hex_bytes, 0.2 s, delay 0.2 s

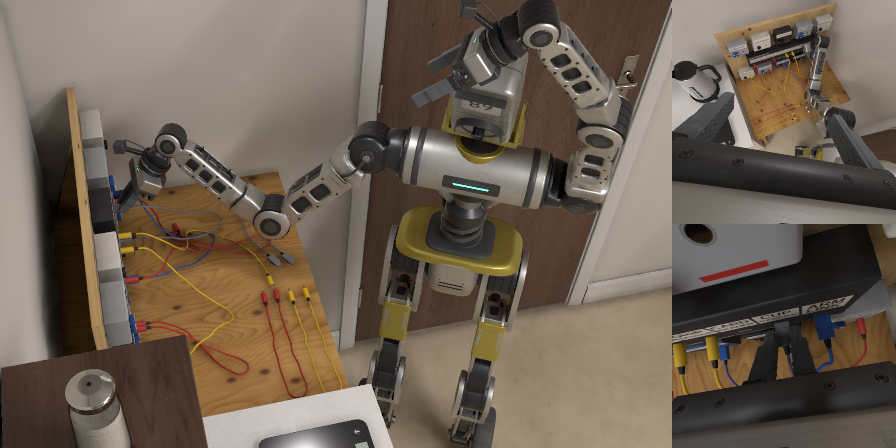R -421 1488 1502, -56 81 -15, -26 0 97, 16. L 196 911 1232, -73 67 14, 29 12 95, 110. Base. Camera 1646, 3 71 70, 100 -5 0

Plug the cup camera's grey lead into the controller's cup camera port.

800800800800800800C39800800800800800800000800800800
